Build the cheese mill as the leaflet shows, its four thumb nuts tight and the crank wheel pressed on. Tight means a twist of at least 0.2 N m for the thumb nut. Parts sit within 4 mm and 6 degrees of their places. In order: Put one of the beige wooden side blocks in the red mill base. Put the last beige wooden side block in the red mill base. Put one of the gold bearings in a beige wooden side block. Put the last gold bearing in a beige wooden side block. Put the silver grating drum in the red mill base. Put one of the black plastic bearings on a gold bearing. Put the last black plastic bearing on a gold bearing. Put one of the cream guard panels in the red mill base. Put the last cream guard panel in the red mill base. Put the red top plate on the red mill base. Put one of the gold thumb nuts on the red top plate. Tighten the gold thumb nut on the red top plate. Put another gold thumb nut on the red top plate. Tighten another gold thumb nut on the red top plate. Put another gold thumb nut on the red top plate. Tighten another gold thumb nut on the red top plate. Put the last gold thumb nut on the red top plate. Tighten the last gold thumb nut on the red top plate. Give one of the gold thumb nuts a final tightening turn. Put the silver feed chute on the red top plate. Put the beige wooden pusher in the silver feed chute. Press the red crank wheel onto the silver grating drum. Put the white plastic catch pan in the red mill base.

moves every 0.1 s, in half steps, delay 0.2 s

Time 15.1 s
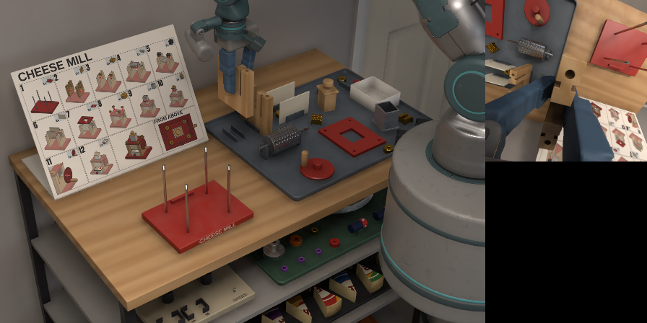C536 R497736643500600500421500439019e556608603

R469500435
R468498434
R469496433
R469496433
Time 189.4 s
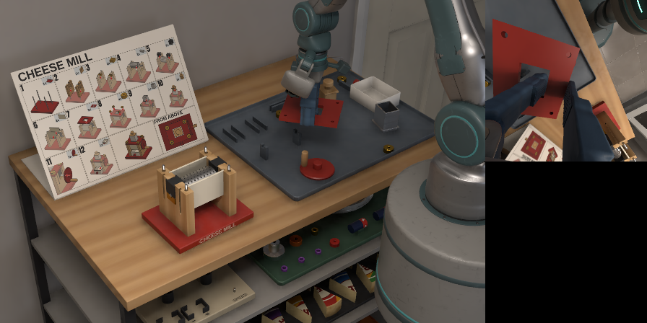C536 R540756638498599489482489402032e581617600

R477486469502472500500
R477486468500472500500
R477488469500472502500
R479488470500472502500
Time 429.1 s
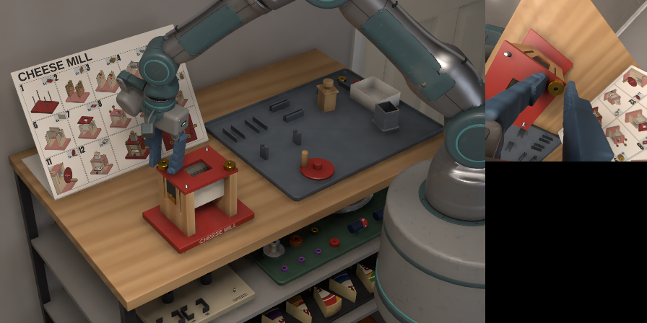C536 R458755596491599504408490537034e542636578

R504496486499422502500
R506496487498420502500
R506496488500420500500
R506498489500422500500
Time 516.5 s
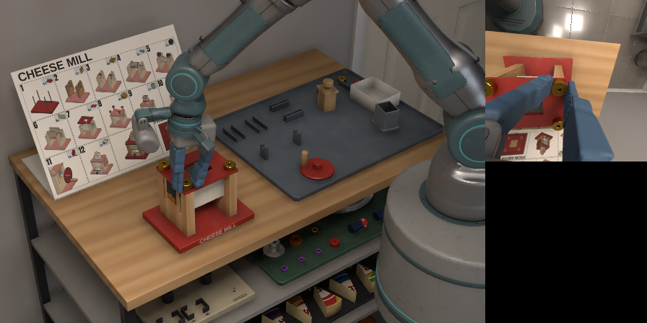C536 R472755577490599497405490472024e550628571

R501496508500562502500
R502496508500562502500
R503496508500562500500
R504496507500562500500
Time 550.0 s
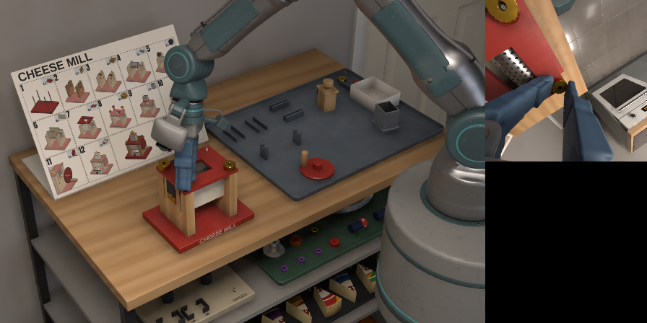C536 R474754575493594467483466407023e548631579

R504520499497522499500
R506522498497520499500
R505520498498514501500
R505520497498510501500
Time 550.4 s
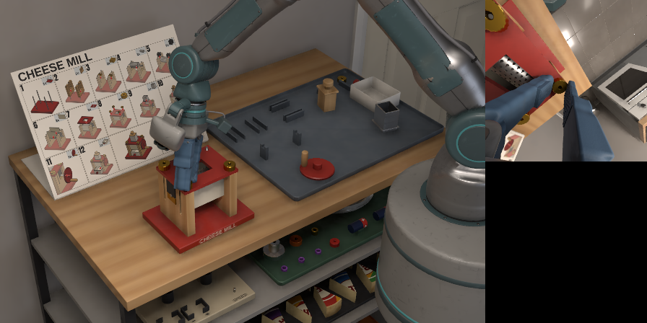C536 R473754575489594468471467410023e549630579

R505520497497510499500
R505522497496510500500
R505522497496508500500
R505520497497512499500
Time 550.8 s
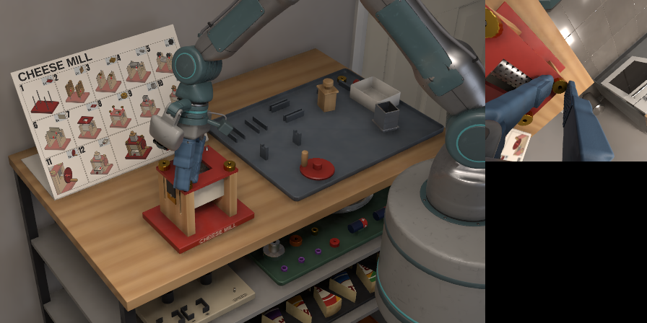C536 R473754575487594469465467412023e550629579

R505520497497516499500
R505520497498520501500
R505522497498522501500
R505522497497522499500
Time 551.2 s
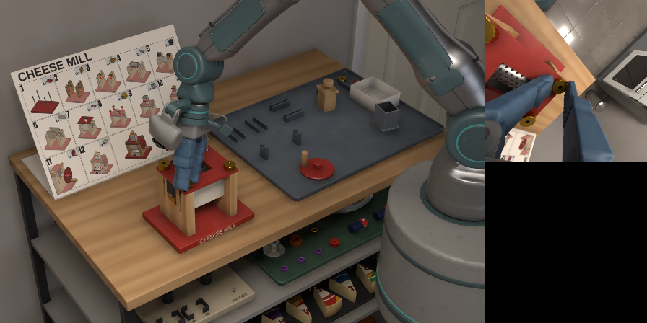C536 R473754575485594470458467415023e551628579

R506520498496522501500
R506520498496522501500
R506520498497522500500
R506522497497522500500
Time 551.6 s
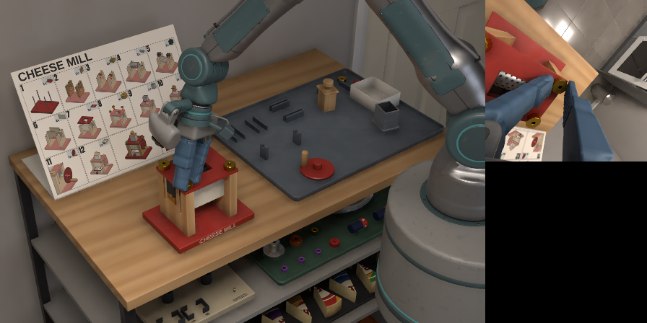C536 R473754575480594473447466422023e552627578

R506522497497522500500
R506520497497522500500
R505520497497522500500
R505520497497518500500
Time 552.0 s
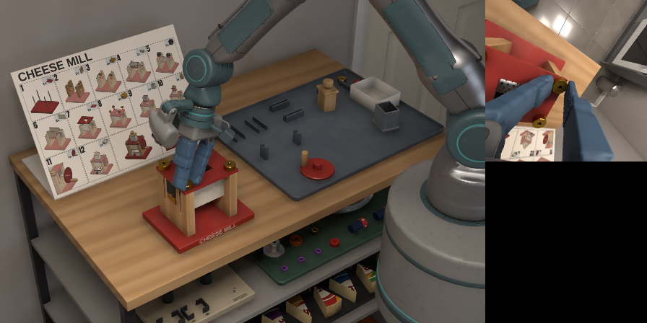C536 R472754576477594476437466430023e553626577

R505520496497512500500
hold
hold
hold
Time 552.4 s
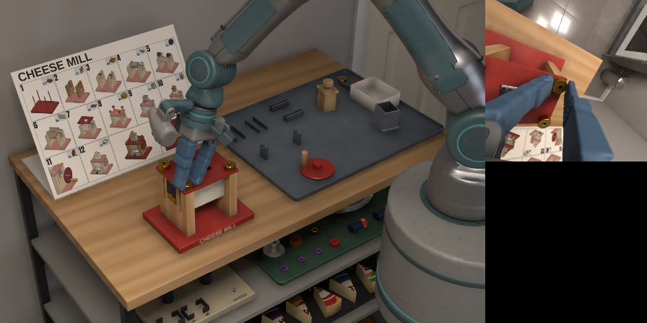C536 R472754576475594478431466436023e554625577

R506522495497506500500
R505520496497510500500
R505520496497514500500
R505520496497514501500
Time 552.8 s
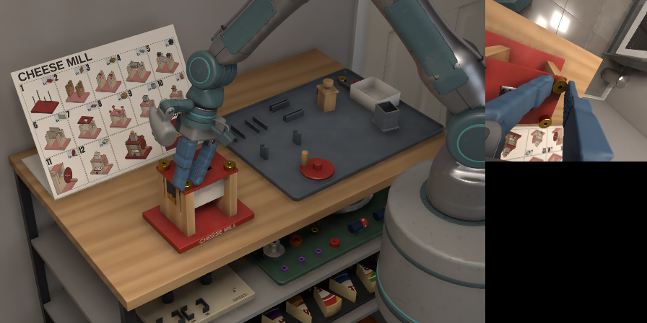C536 R472754576474594478429466438023e554625577

R505522496497510501500
R506522494497508501500
R506520494497508501500
hold
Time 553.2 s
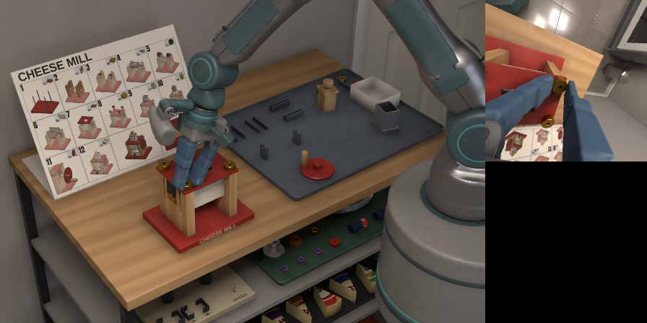C536 R472754576473594480426466442023e554625576

R506522494497506501500
R507522495497506501500
R507520495497506501500
R507520495497506501500
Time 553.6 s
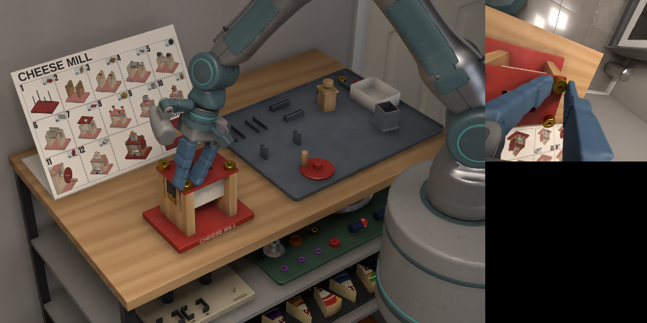C536 R472754577472594481424466445023e555625576

R507520495497508501500
hold
R507522495497506501500
R505520494498506499500
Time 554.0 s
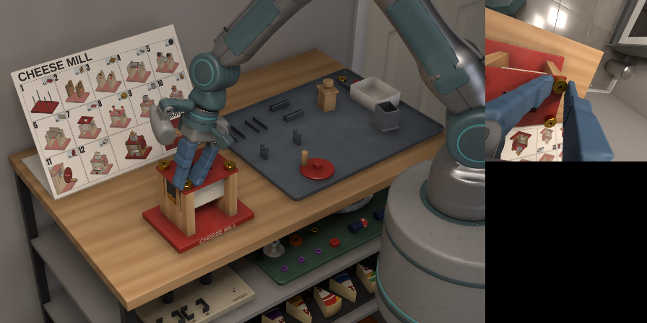C536 R472754577471594482423466447023e555625576

R505520494498506499500
R507520495497506501500
R507520495497506501500
R507522495497508501500
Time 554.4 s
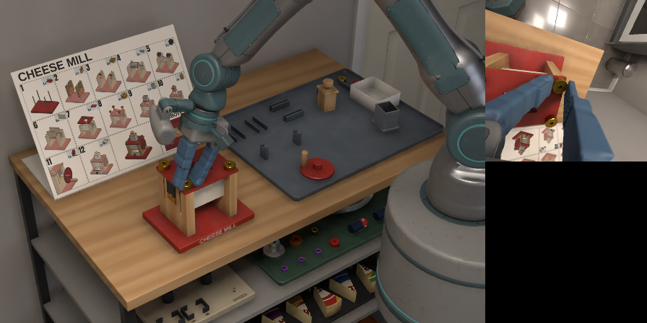C536 R472754577471594482421466448024e555624575

hold
R507520494497506501500
R503498499500498500500
R503498499500498500500
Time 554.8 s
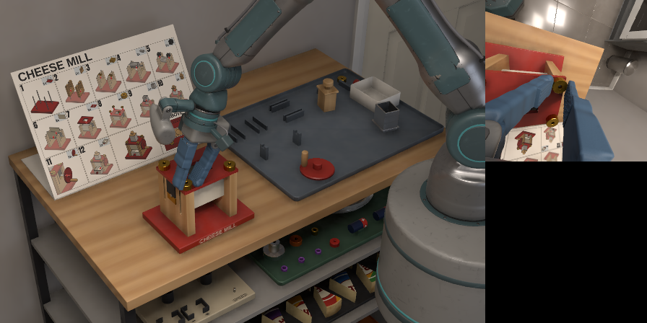C536 R472754577470594483420466451024e555624575

hold
hold
hold
R503498499
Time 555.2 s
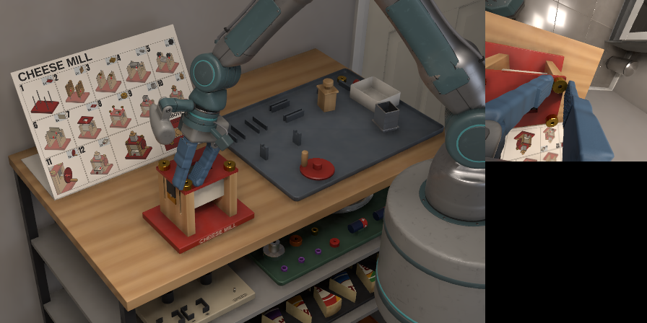C536 R472754577471594483421466450024e556624575

R503496499500500500514
R503496499500500500503
R503496499500502500506
R504494500
R503486499499500502506
R503466499
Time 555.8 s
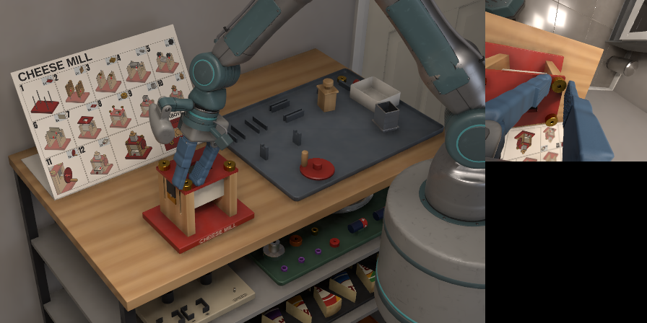C536 R472753577471594483420466450029e556624575

R504456500
R503466499
R503486499
hold
